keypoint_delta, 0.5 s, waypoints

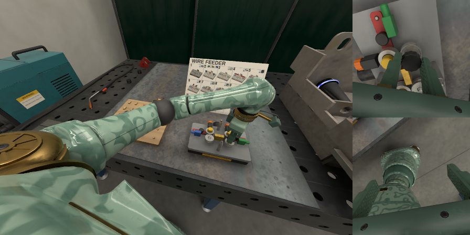R 307 165 17, 0 100 0, 82 0 -57, 110. L 228 393 289, 0 100 0, -66 0 -75, 30. Base. Head 35 44. Camera 497, 0 70 72, 100 0 0

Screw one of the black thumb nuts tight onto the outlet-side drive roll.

R500500501 L499500501500501488501501512 B500500500
